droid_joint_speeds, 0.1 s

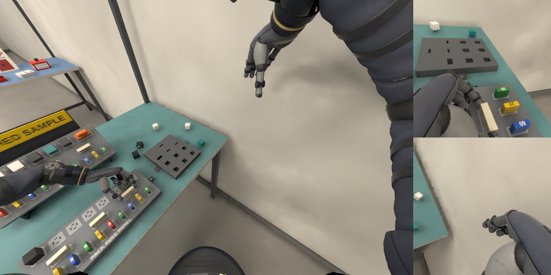R joints 105 33 -59 106 -104 112 -115, 494 -123 398, 0 0 -100, 100 0 0, 96, tips 15 -12 123, 21 106 124, 4 106 125, -13 107 122, -28 104 102. L joints 28 89 -57 107 147 -49 -40, 356 298 46, -40 -58 -71, -82 57 0, 26, tips 16 -17 124, 15 -72 125, 6 -45 63, -10 -43 56, -22 -42 51. Torso joints 688. Base. Head 0 45. Camera 131 0 552, 71 0 -71, 0 -100 0

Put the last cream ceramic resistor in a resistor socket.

[0.00, 0.00, 0.00, 0.00, 0.00, 0.00, -0.01, 0.00, 0.000, 0.000, 0.000, 0.000, 0.000, 0.000, 0.000, 0.000, 0.000, 0.000, 0.000, 0.000, 0.000, 0.000, 0.000, -0.01, -0.03, -0.01, -0.03, -0.01, 0.01, -0.02, 0.88, 0.000, 0.000, 0.000, 0.000, 0.000, 0.000, 0.000, 0.000, 0.000, 0.000, 0.000, 0.000, 0.000, 0.000, 0.000, 0.000, 0.000, 0.000, 0.00, 0.00, 0.00]
